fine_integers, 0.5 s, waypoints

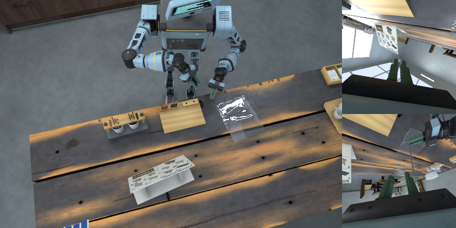R 483 70 1147, 38 58 -72, -84 55 1, 32. L 465 198 933, 93 -34 -13, 33 94 -9, 9. Base. Camera 1390 -88 2741, -40 0 -92, -1 100 0
48267,7026,114744,-11504,21352,4731,3161,46532,19754,93300,2195,16988,-3221,868,0,0,0

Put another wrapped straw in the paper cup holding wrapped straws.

46631,12633,116214,-13020,20554,5388,3161,46827,15970,94536,3425,15535,-3387,600,4,-4,0
